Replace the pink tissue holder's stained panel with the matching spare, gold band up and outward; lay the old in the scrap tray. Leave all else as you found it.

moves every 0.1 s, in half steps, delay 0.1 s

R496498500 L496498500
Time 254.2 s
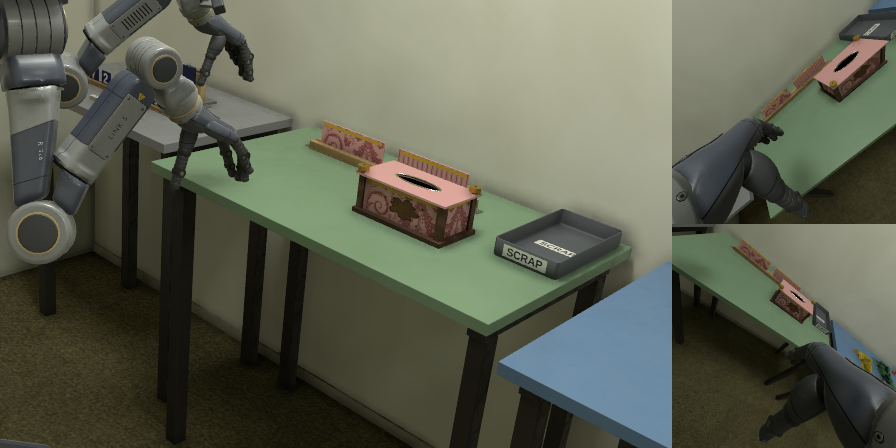C523 R465638612500600500576500565096t515488623i521606624m504606625r487607622l472604602e410647562 L461623716500600500424500435096t515512623i521394624m504394625r487393622l472396602e385624687

L496496500
L496488504500498496500
L495472512499498490500e497494518
L491456519501496486500e494492534
L487442523501496482500e490488545
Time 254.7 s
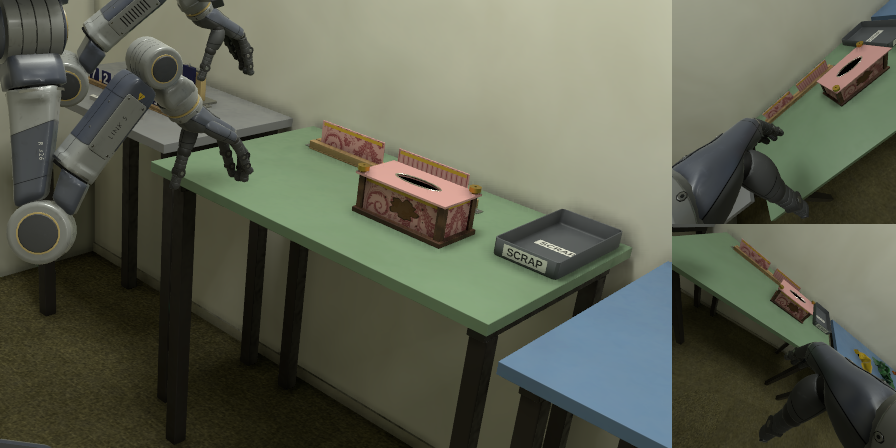C523 R465638612500600500576500565096t515488623i521606624m504606625r487607622l472604602e410647562 L461619718504600500425503434096t515512623i521394624m504394625r487393622l472396602e385623689

L481430525501496478500e485484553
L475420523503496476500e479480563
L465420520505496476500e470480572
L457424514505498476500e462478574
L450434505505502480500e452474579
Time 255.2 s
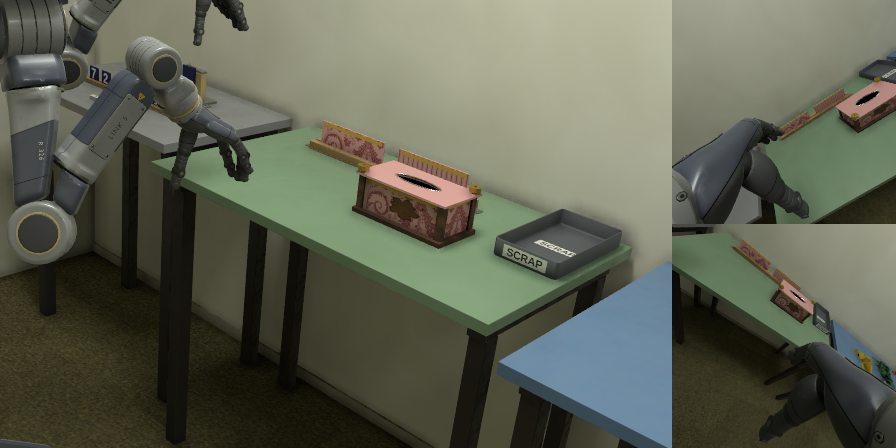C523 R465638612500600500576500565096t515488623i521606624m504606625r487607622l472604602e410647562 L454597724527596504431523432096t515512623i521394624m504394625r487393622l472396602e377618708

L444450495505504486500e442470579
L437468487506506492500e432468578
L431490482504506498500e424468572
L427514478502506506500e417468565
L421534476501506512500e413466555
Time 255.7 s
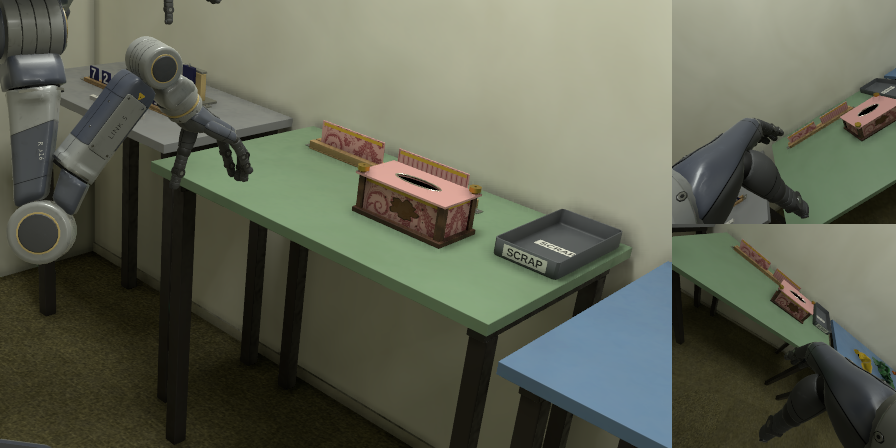C523 R465638612500600500576500565096t515488623i521606624m504606625r487607622l472604602e410647562 L440590721534594508430531436096t515512623i521394624m504394625r487393622l472396602e363611725

L416548475499504518500e412466547
L415558477497502522500e414466539
L415564479495502524500e415470529
L415564479493500524500e423474518
L421558480493498524500e435476514
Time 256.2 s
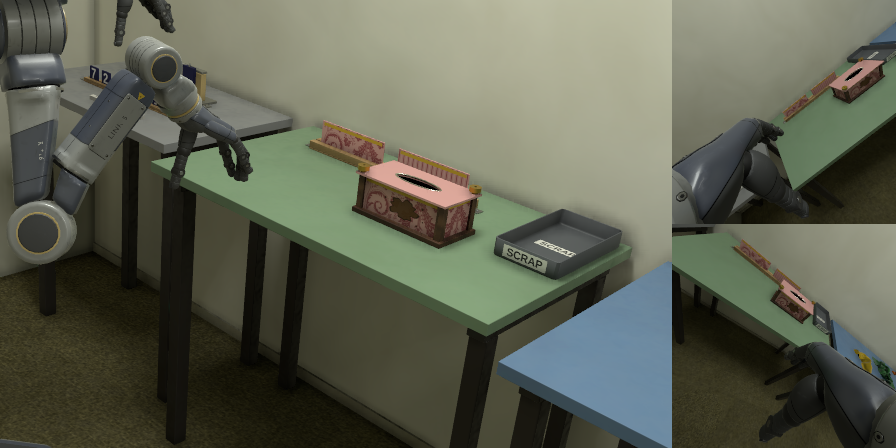C523 R464638612500600500576500565096t515488623i521606624m504606625r487607622l472604602e410647562 L414607714515599505424514437096t515512623i521394624m504394625r487393622l472396602e335602738

R500500498 L431550484493496522500e446478509
L445538485493496518500e460484506
L459526488495498512500e470490502
L478514493e484494499
L492504496498500502500
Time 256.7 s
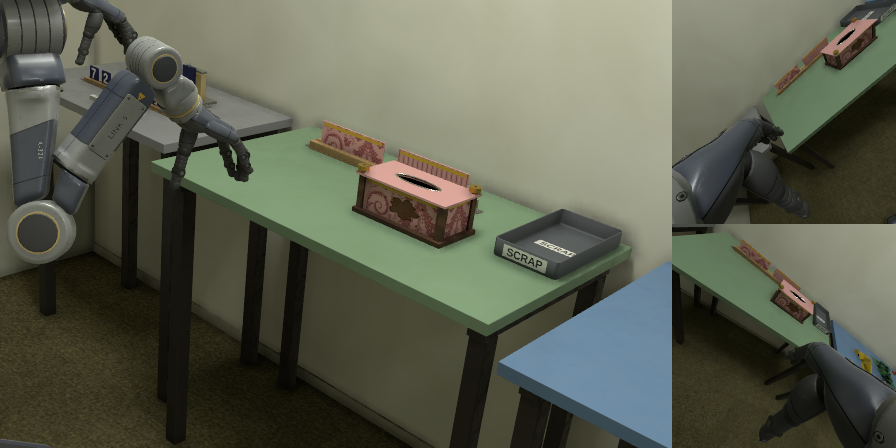C523 R465638612500600500576500565096t515488623i521606624m504606625r487607622l472604602e410647562 L401617711501600500424501435096t515512623i521394624m504394625r487393622l472396602e324598739

hold
hold
hold
L498498500
L498496498
hold
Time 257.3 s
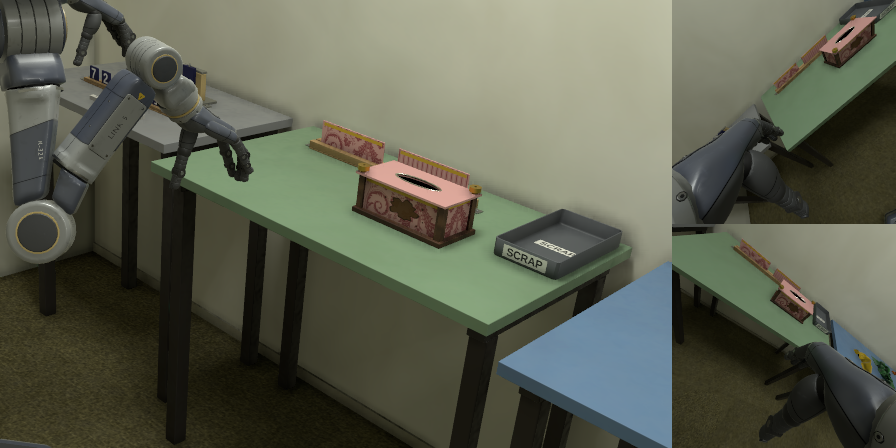C523 R465638612500600500576500565096t515488623i521606624m504606625r487607622l472604602e410647562 L400617711500600499424500435096t515512623i521394624m504394625r487393622l472396602e324598739

L498498498
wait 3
B502499500
B506495501
B512490502
B518485503
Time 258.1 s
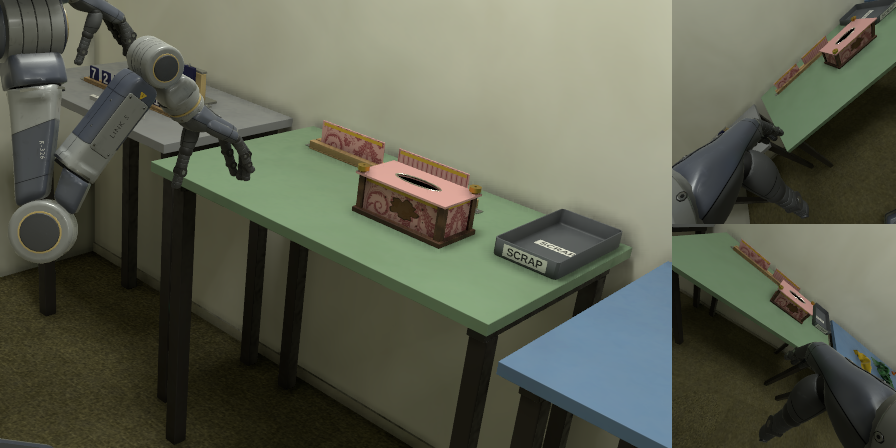C523 R466638612500600500576500565096t515488623i521606624m504606625r487607622l472604602e412647563 L401617711501600500424500434096t515512623i521394624m504394625r487393622l472396602e326598739

B524480503
B529475504
B535471505
B539468506
B543464506
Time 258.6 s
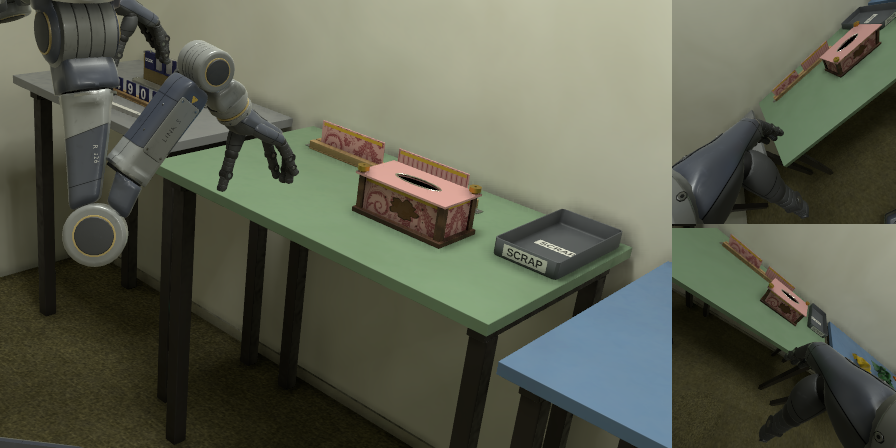C523 R489638615500600500575500567096t515488623i521606624m504606625r487607622l472604602e437647564 L423617713500600500426500433096t515512623i521394624m504394625r487393622l472396602e347598739

B546461507
R500500498 B550459507
B552458508
B554456508
B554455508
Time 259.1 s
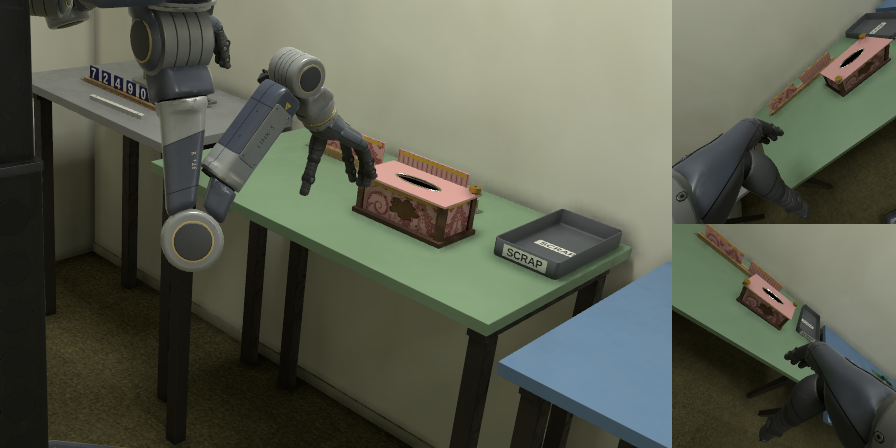C523 R521638619500600500573500568096t515488623i521606624m504606625r487607622l472604602e465647567 L453617715500600500427500431096t515512623i521394624m504394625r487393622l472396602e372598740

B555454508
B555455508
B554456508
B552457507
B549458507
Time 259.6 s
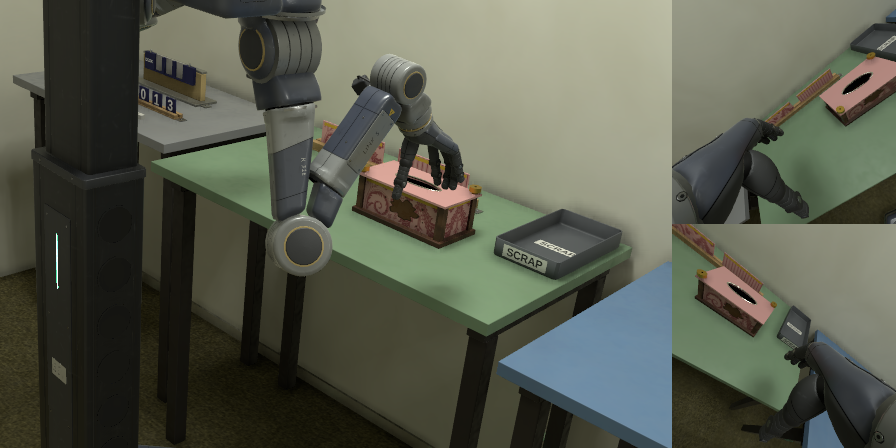C523 R560638625500600500571500571096t515488623i521606624m504606625r487607622l472604602e505647572 L488617719500600500429500429096t515512623i521394624m504394625r487393622l472396602e407598741

B547461507
B543464507
B539468506
B534472505
B530476504
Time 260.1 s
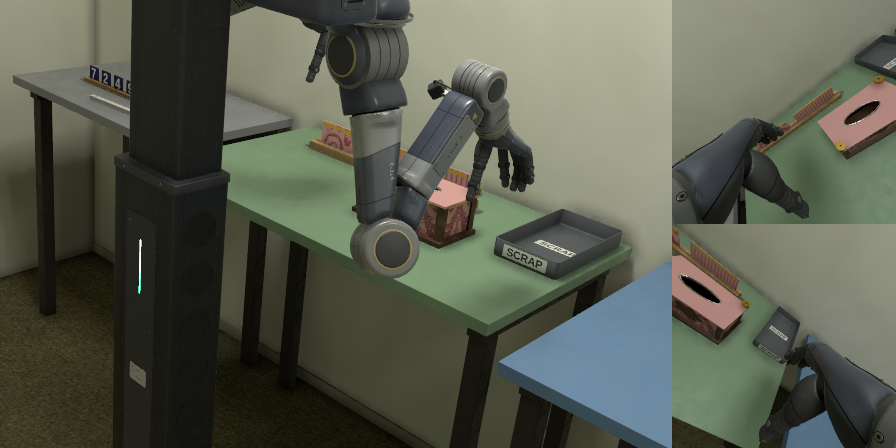C523 R590638631500600500569500572096t515488623i521606624m504606625r487607622l472604602e538647576 L517617723500600500431500427096t515512623i521394624m504394625r487393622l472396602e436598743

B525480503
B519484503
B512489502
B506494501
hold
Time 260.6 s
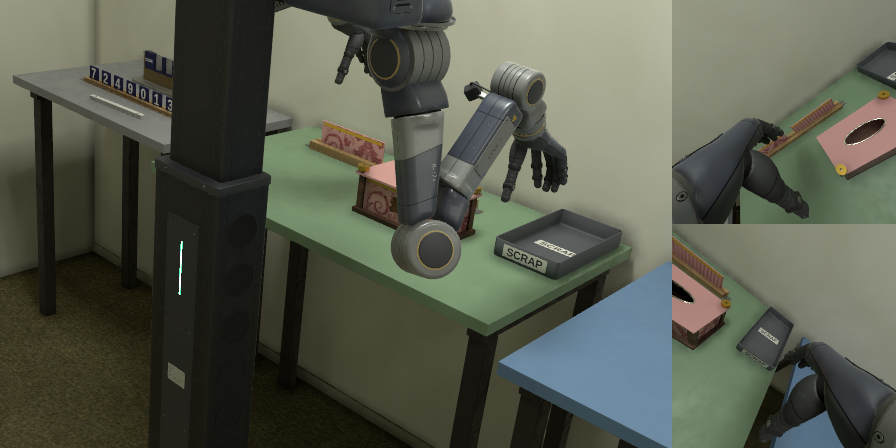C523 R604638634499600500568500573096t515488623i521606624m504606625r487607622l472604602e555647579 L530617725500600500432500427096t515512623i521394624m504394625r487393622l472396602e450598745

hold
hold
hold
hold
hold
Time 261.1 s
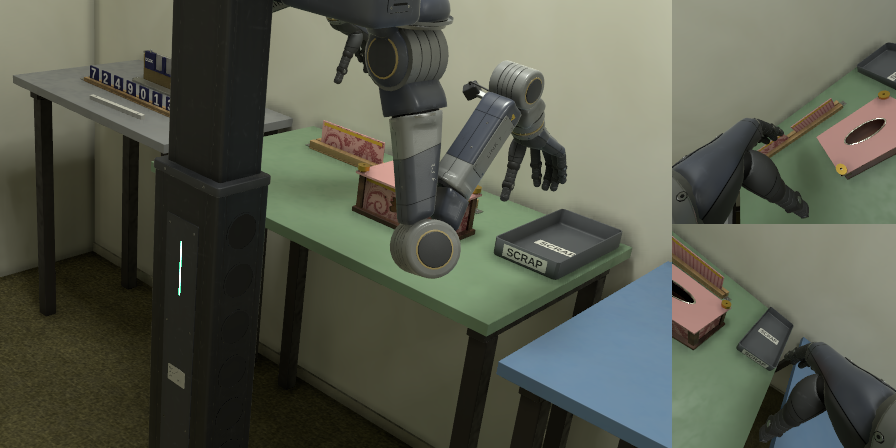C523 R604638634500600500568500573096t515488623i521606624m504606625r487607622l472604602e555647579 L529617725500600500432500427096t515512623i521394624m504394625r487393622l472396602e450598745

hold
hold
hold
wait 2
Li501500500r500508501l500501501
Li502500500m501500500r500538496l502520507
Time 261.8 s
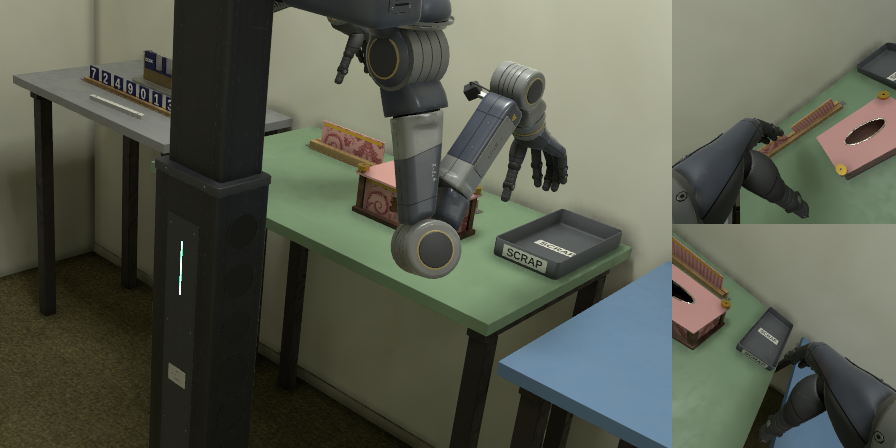C523 R604638634500600500568500573096t515488623i521606624m504606625r487607622l472604602e555647579 L529617725500600500432500427096t515512623i521394624m504394625r487393622l472396602e451598745

Lm502500500r502562471l505552498
Li502500500r503551450l507561471
Lr503524453l505539452
Ll502512465
Lr500500492l500499484
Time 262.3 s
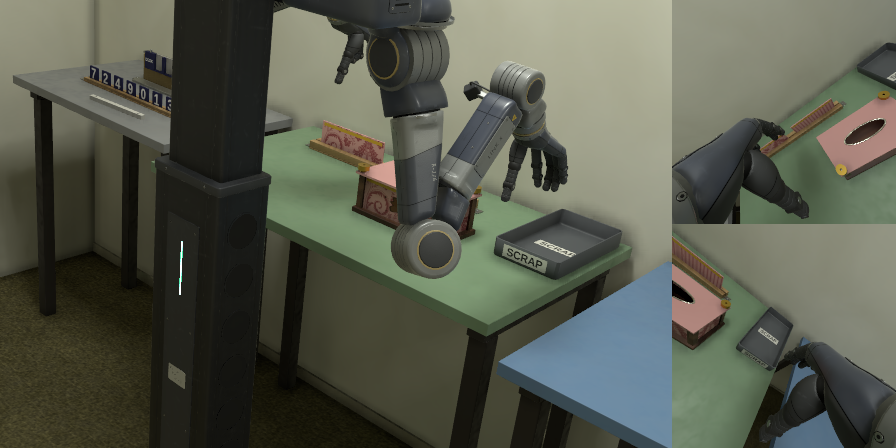C523 R604638634500600500568500573096t515488623i521606624m504606625r487607622l472604602e555647579 L529617725500600500432500427096t515512623i524395624m506394625r490460575l479462577e451598745

Lr500500498l501500497
Lr500500499l501500498
Ri501500500r500492501l500499501 Lr500500499l500500498
Ri502500500m501500500r500462496l502480507 Ll500500499
Rm502500500r502438471l505448498 Ll500499499
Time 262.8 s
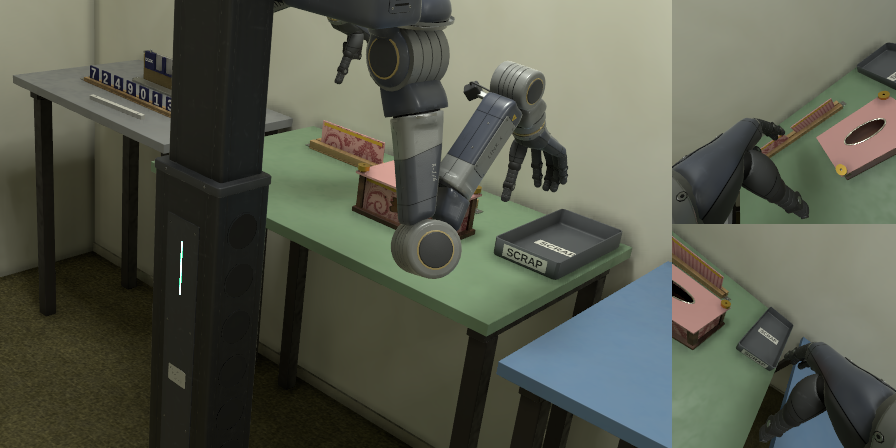C523 R604638634500600500568500573096t515488623i522605624m504606625r487600622l472603603e555647579 L529617725500600500432500427096t515512623i524395624m506394625r490460566l479462560e451598745

Rm502500500r503449450l507439471
Ri501500500r503477452l505461452
Rl502488465
Rr500500492l500501484
Rr500500498l501500497
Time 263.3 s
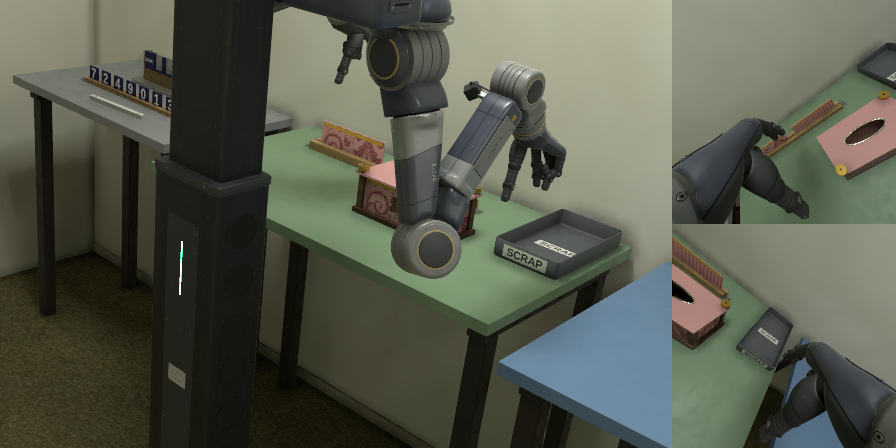C523 R604638634500600500568500573096t515488623i524605624m506606625r490540567l479538563e555647579 L529617725500600500432500427096t515512623i524395624m506394625r490460566l479461560e451598745

R498500504t500508501i500489501m500492500l500501497 L500500498500504500500t500492501i500511501m500508500
R497502514500502500500t500512501i500485501m500488500 L500504498500510500500t500488501i500515501m500512500
R494508532500504500500t500513501i500487500m500488500 L500508496500520500500t500487501i500513500m500512500
R489514557500508500500t500512500i500489500m500488500 L500514494500532500500t500488500i500511500m500512500
R486518577500512500500t500513500i500488500m500488500 L502520492500546500500t500487500i500512500m500512500
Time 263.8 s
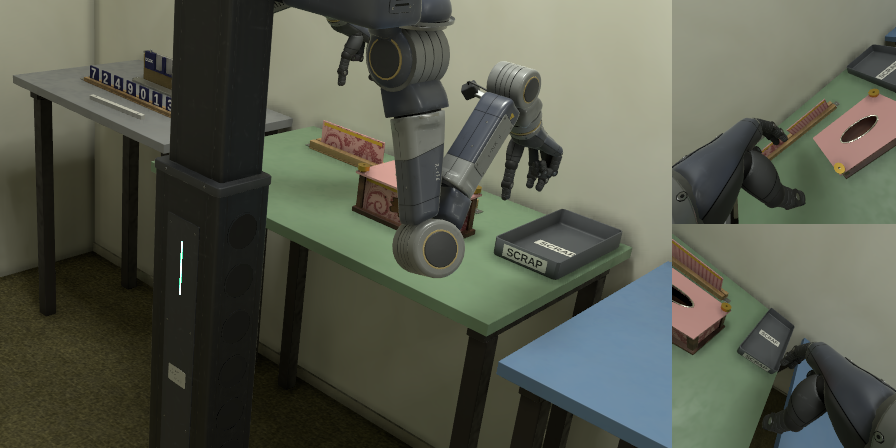C523 R603639639500600500570500571075t515501624i524590625m506593625r490540566l478539560e556647580 L530618725500600500424500435075t515499624i524410625m506407625r490460566l479461560e448599744

R483520591500512500500t500512500i500488500m500488500 L504524492500556498500t500488500i500512500m500512500
R483522599500514498500t500512500i500489500m500488500 L506526492500562498500t500488500i500511500m500512500e454530472
R484524601502514498500t500510500i500495500m500489500 L505528490500564500500t500490500i500505500m500511500e465522478
R484524601502514500500t500502500i500496500m500495500 L503528490500564500500t500498500i500504500m500505500
R484522601502514500500t500502500m500497500 L504528492500564498500t500498500m500503500
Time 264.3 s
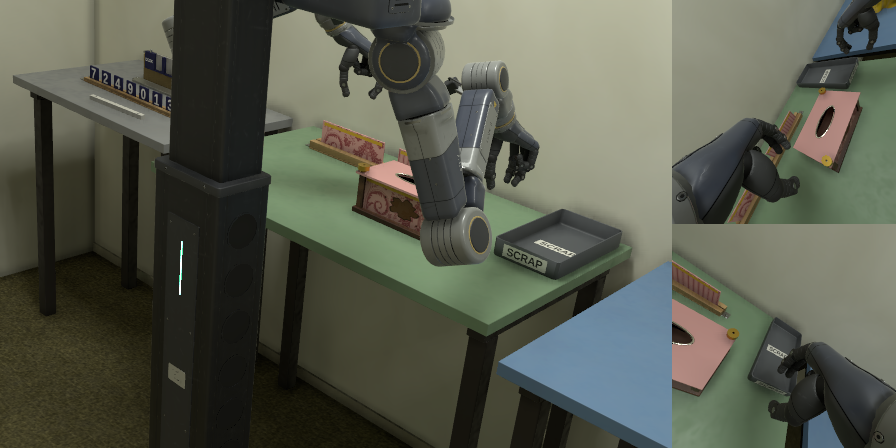C523 R599646665500600500578500562040t515519624i524574625m506574625r490540566l478539560e569645589 L531625723499600499401499484040t515481624i524426625m506426625r490460566l479461560e438607738

R484522601502514498500t500502500i500498500m500498500 L506528492502564498500t500498500i500502500m500502500
R481522597502512500500t501513498i499493499m500493498r500500498l501500498e548474573 L505526490502564498500t501487498i499507499m500507498r500499498l500500498
R483518587502510500500t500504499i500498499m500498499r499500500l501500500 L503526490500566500500t500496500i500502500m500502500r499500500l500500499
R488514571502510500500t500499500i500502500m500502500r500500501 L503528490500564500500t500502500i500498500m500498500r500500501l500500501
R491512551502508500500m500503501r500500501l500500501 L505528490502564500500r500500501l500500501
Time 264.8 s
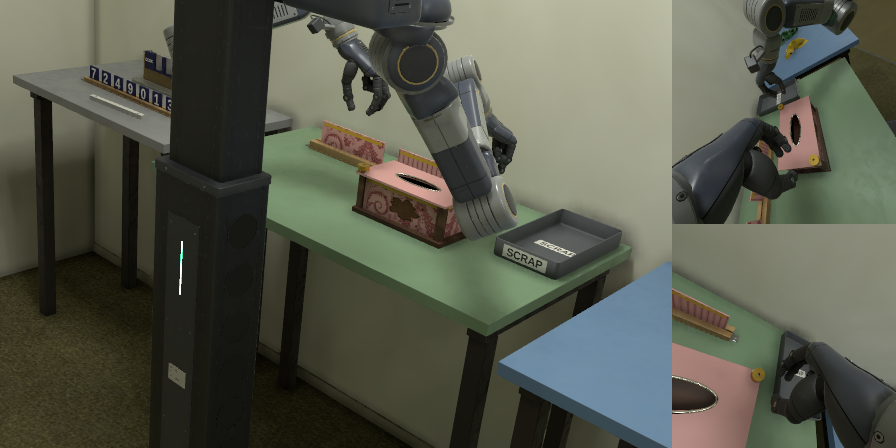C523 R595651691500600499585500552029t515526623i523569625m506570624r490540565l479539559e582639608 L532633721500600499410500543029t515475624i524431625m506430625r490460565l479461559e439611736

R492508531t500497501 L505528490502564498500t500503500e539494516
R497502514502502500500 L505526490500564498500
R498500504 L505526490500564500500
R498500498500500500500 L505528490502564500500
L505528490502564500500
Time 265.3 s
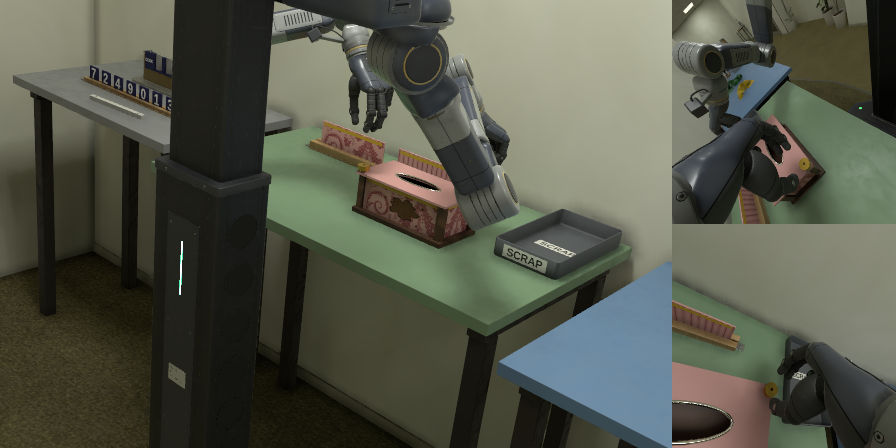C523 R594653698500600500587500549036t515521625i523572625m506572625r490540566l479539560e584637615 L534641719500600499450501586036t515479624i524428625m506427625r490460566l478461560e449611739

L505526490500564500500e561484515
R500498498 L505526490500564500500e561482513
L505528490502564500500e560486507
L505526490502560498500e560490503
L504522492500554498500e552482505
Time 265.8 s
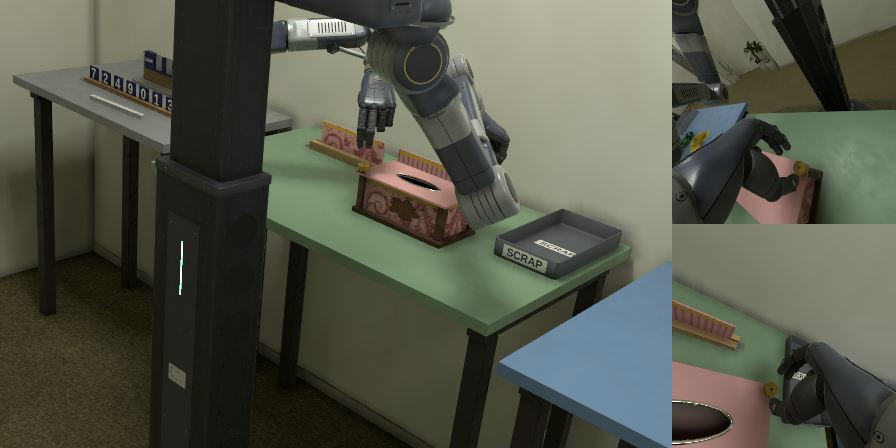C523 R594653698500600500587500550036t515521625i523572625m506572625r490540566l479539560e584637615 L536649716500600500513500599036t515479624i524428625m506427625r490460566l478461560e468607742

L502518492500544500500e542472508
L502512494500532500500e532472506
L502508496500520500500
L500504498500510500500
L498502498
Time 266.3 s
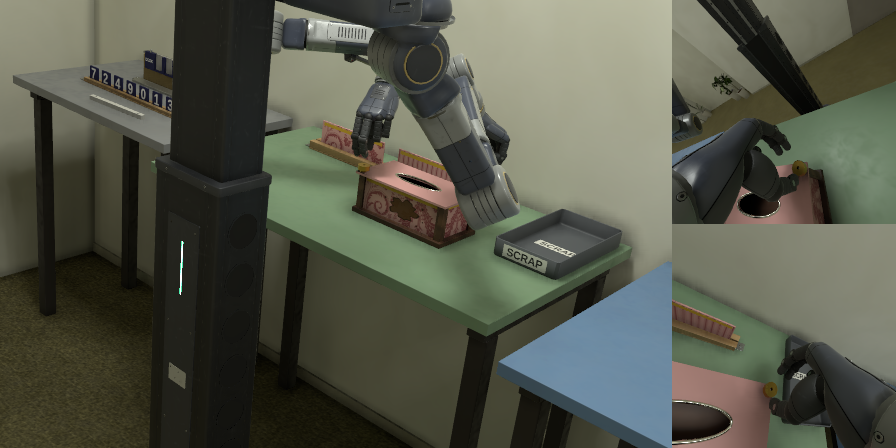C523 R594653698500600500587500550036t515521625i523572625m506572625r490540566l479539560e584637615 L537653715500600500539500592036t515479624i524428625m506427625r490460566l478461560e476603743

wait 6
R498498496
hold
hold
hold
R500506498 L500504500
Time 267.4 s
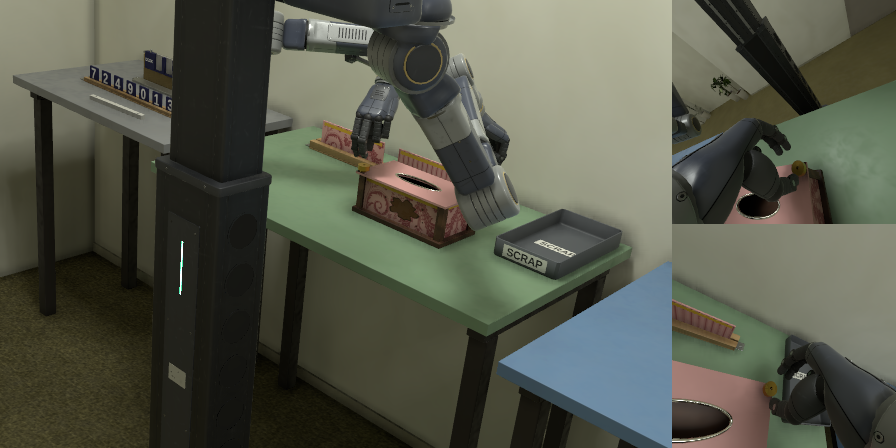C523 R594653697500600500587500550036t515521625i523572625m506572625r490540566l479539560e584637615 L537653715500600500539500592036t515479624i524428625m506427625r490460566l478461560e476603743

R502512500 L500512500502500500500
R502522500 L500522500
R502528500 L500528502
R500528498 L498528500
R498524498 L498524498
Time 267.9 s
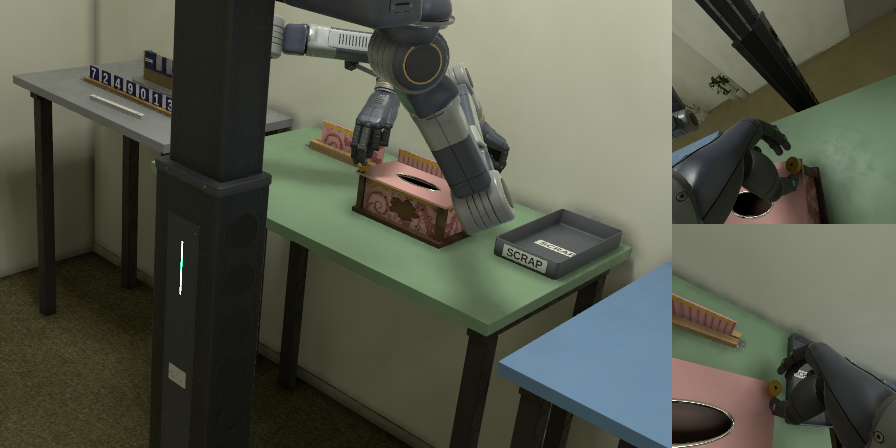C523 R595658698500600500587500550036t515521625i523572625m506572625r490540566l479539560e582639613 L537658716500600500539500592036t515479624i524428625m506427625r490460566l478461560e476605743

R500516498 L498516498
R500510498 L500508498
L500504498
hold
hold
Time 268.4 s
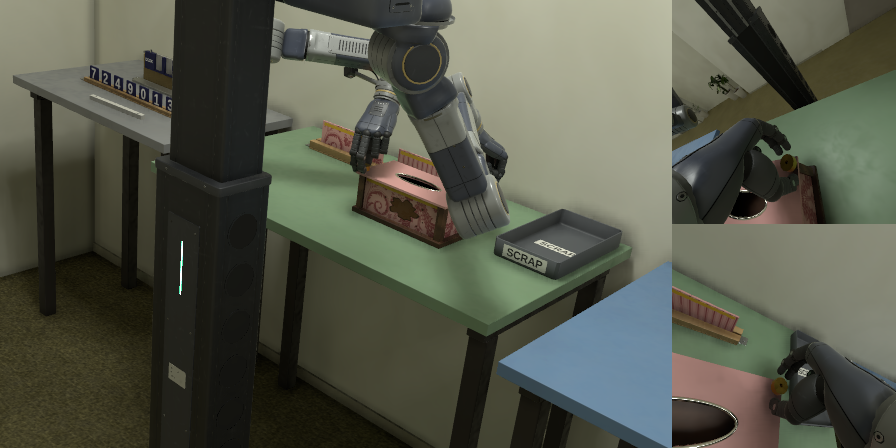C523 R595662698500600500587500550036t515521625i523572625m506572625r490540566l479539560e580640611 L537662716500600500539500592036t515479624i524428625m506427625r490460566l478461560e476607742

Rt500505500i500496500m500496500 L498498500t500496500i500504500m500503500
Rt500506500i500490500m500490500 Lt500490500i500510500m500510500
Rt500506500i500496500m500495500 Lt500494500i500502500m500502500r500500499
Rt500505500i500495500m500495500 Lt500499500i500502500m500501500r500501500
Rt500501500i500499500m501500500 Lt500500499i500501500m501500500r500501500
Rt500508498i500495499m500496499r500500499l500500499 Lt501491498i499507499m500506499r500500499l501500499
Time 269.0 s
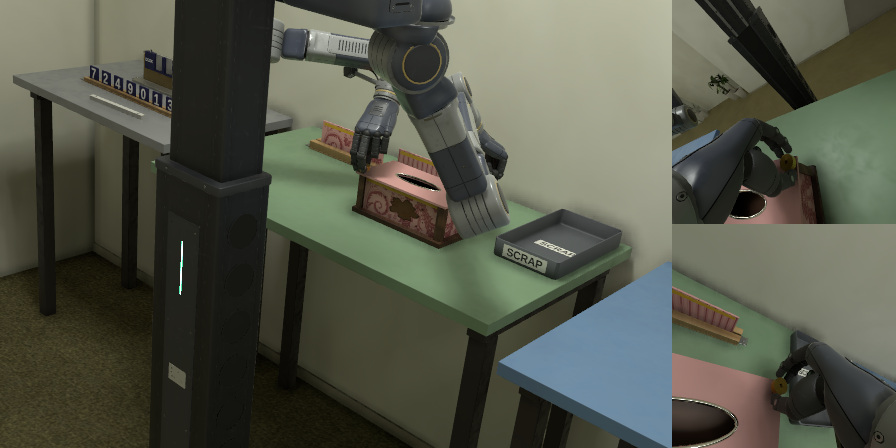C523 R595662698500600500587500550021t515528625i524565626m506564625r490540566l479539560e580640611 L537662716500600500539500592025t515473624i524433625m506432625r490460566l478461560e476607742

Rt501516495i499492498m500492497r500500497l500500497 Lt501483495i499510497m500509497r500500497l501500497
Rt502522492i498489496m499490495l501500497 Lt500502501i501500500m500501500r500499500l500500501
Rm499491496r500500497 Lt500495499i500503499m500502499r500499500l500500501
Rt502521493i498488497m499490496r500500497l501501498 Lt501486496i499507498m500506498r500499498l500499498
Rl501500498 Lt502479493i498510497m500509497
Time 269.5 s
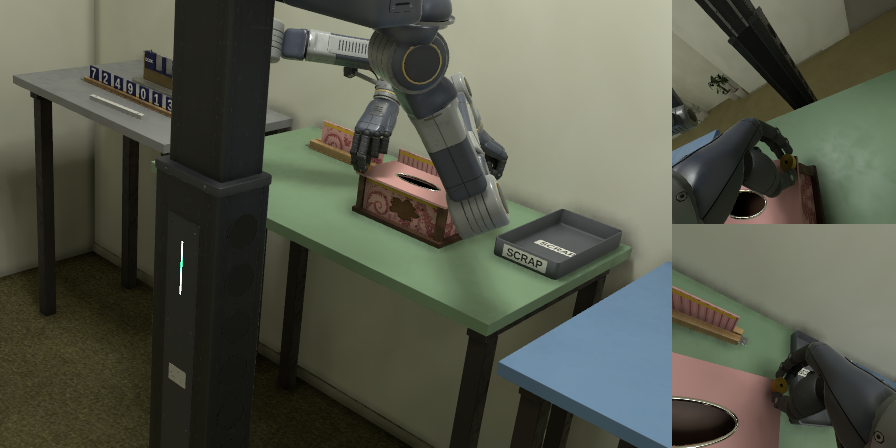C523 R595662698500600500587500550017t515531624i523564625m506563624r490540563l479539557e580640611 L537662716500600500539500592020t515471624i524436625m506435625r490460565l479461559e476607742

Rr500500497l500500498 Lr500500497
Rt502520493i499489496l500500498 Lt502480493i498511497m499510496r500500497l501500498
Rt502518494i499491496m500492497r500501497l500500498 Ll501499498
Rt502516495i499492497m501493498l500501498 Lt503480493r500500497l500499498
R498498498500494500500t502515496r500501498l500501498 Ll500500498
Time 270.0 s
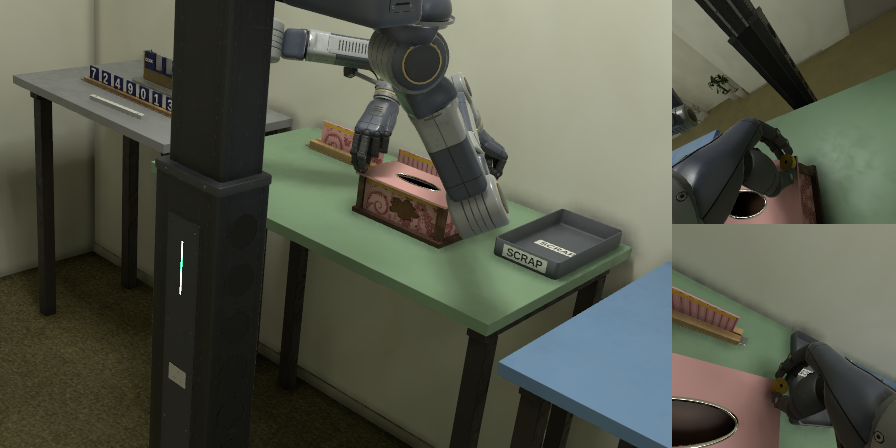C523 R595662698500600500587500550017t515530624i524563625m505562625r490541558l479540553e580640611 L537662716500600500539500592017t515469623i524438625m506436624r490459560l479459555e476607742

R498498498500456500500t502516495e512498469 Lm500509497r500499497l500500498
R498500500500416500500r499501499l500501499
R498500498500398500500t501515495r499501499 Ll500499498
R498498498500404500500e535474454 L500500498500494500500r499499499e496494502
R498498498502440500500 L500500498500458500500e462510500
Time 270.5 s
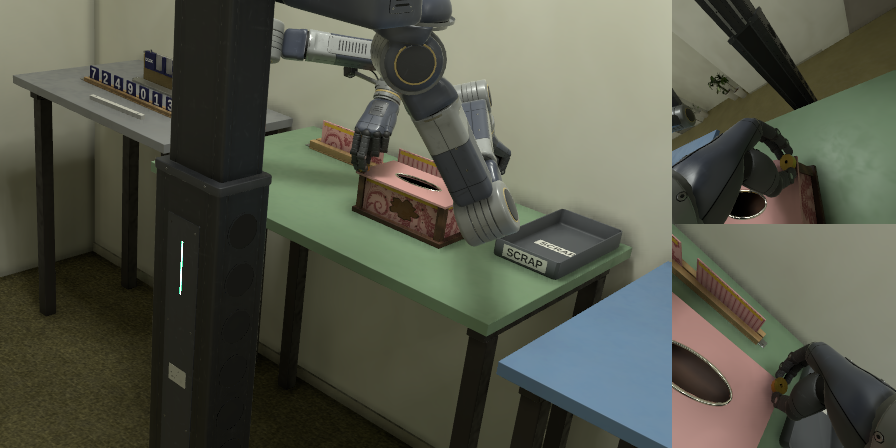C523 R595662698500600499551500586018t516530624i524563625m507563625r490542557l478541551e583639602 L537662716500600500539500592017t515469624i524438625m506436625r490458557l478459552e476607742

R498498498502478500500 L498500498502416498500
L498498498500398498500t502481494i498510497r500499499e403536485
R496498498498492500500 L498500500500396500500
R496500498498456502500 L498500500500396500500
R498500498498418502500 L498500500500394498500e408536459
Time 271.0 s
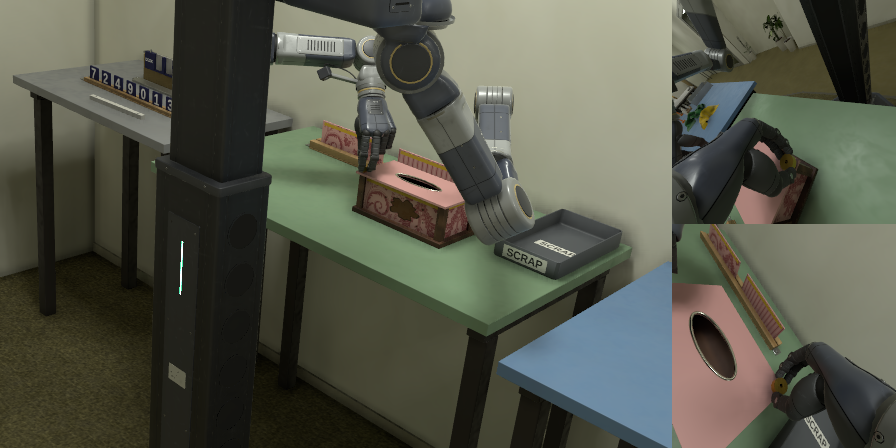C523 R595662698501600500524500597018t515530624i524563625m507563625r490542556l478541551e587636598 L537662716500600501470499595017t516469624i524437625m506436625r490457556l478458551e457613739

R498500498500398502500 L500500500500394500500t501483494m500508497
R498500498500394500500 L500500500500396500500
R498500498500394500500 L498500500500396500500i498510497
R498500498500394502500 L498502500500396500500
R498500498500394502500 L500502500502394500500
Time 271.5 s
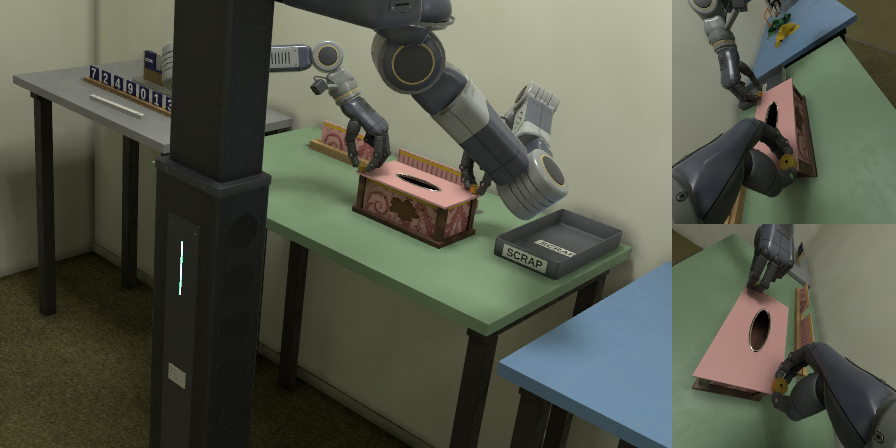C523 R595662698501600500433501574018t515530624i524563625m507563625r490542556l478541551e601621609 L537662715500600500402500519017t516469624i524437625m506436625r490457556l478458551e435626723

R498500498500394500500 L500500502502394500500
R498500498500396500500t502516495m499492496r500501499 L500500502500394500500
R498498498500402500500t501511498i499495499m499495498e495444598 L498500502500400500500t501487496i499507498m500505498
R498498498500438500500t500504500i500498500m500499500r500501500 L496500500502436502500t500495499i500502499m500502499
R500498498500482500500t499500500i500501500m501501501r500499500 L496500500502482502500t500501500i500499500m500499500
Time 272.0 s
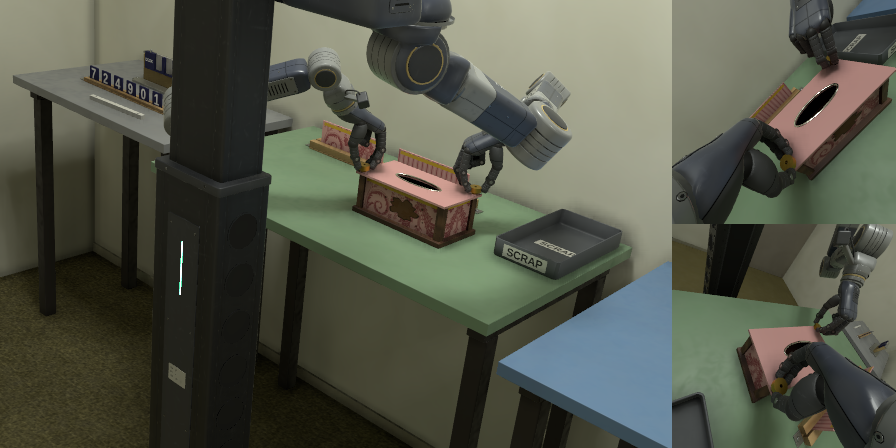C523 R595662698500600500400500497018t516529624i524563625m506562625r490543556l478541551e603609629 L537661716501600500422501437018t515470624i524438625m506436625r490457556l478458551e444642706

R498500496500536498500t499498499i500502499m501503500 L498500500502536502500t500502500i500498500m500498500
R498500496500578498500t499497499i500503499m500503499e510540423 L496502498500578502500t500503500i500497500m500497500
R500500498500596500500t500496500i500504500m500504500 L496502498500596502500t500503500i500496500m500496500
R500500498500598500500t500496500i500504500m500506500r500498503l500499504 L498500498500600502500t500503500i500494500m500496500r500502504l500502504e462424580
R500498498502598500500t500498500m500504500r500499506l500499503 L498498498500600500500t500503500r500501504l500501503
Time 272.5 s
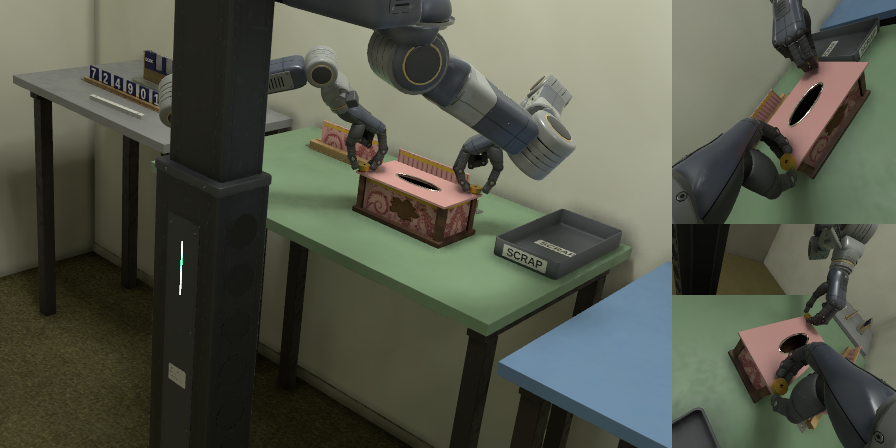C523 R595662698501600499406501534026t515526624i524567625m506566625r490542556l478542551e603615619 L537662716500600501405500469026t515474624i524434625m506433625r490457556l478458551e438634715

R498498498502598500500t500499500i500502500l501498506e476546421 L498498500498598500500r500502507l501502505
R498498498500598500500r500500503l501499504 L500498500498598500500l500500503e528444565
R498498498500598500500r500500502l501499504 L500498500500598498500r500500504l500500503
R498498500502596500500r500500502l500500502 L500498498498598498500r500500502l500500502
R498498500502596500500t500504500i500498500m500496500r500500503l500500502 L500498498498598500500t500497500i500504500m500503500r500500503l501501503
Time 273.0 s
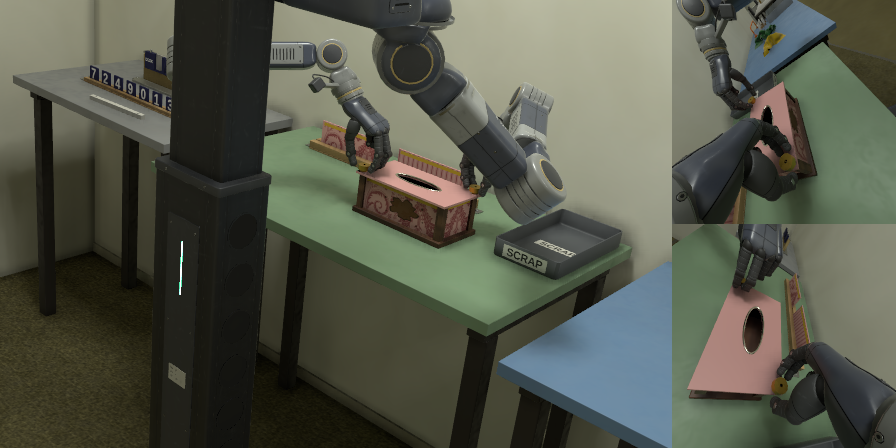C523 R595662697501600499469501595032t515523624i524570625m506570625r490540563l479539558e596627599 L537662716499600501418499557032t515477624i524429625m506430625r490460564l478460557e441618732

R498500498500598500500i500497500 L500498498500598500500i500505500m500504500e588466539
R498500498500598500500t500504500m500496500r500500502 L500498498500598500500t500496500i500505500m500504500r500500501
R498500498500598500500t500503500i500497500m500495500 L500498500500598500500i500505500m500504500
R500500498498592498500t500503500i500497500 L500500498500590500500t500497500m500504500e591470515
R500500498498558498500t500499500i500497500 L500500498500556500500t500497500m500500501
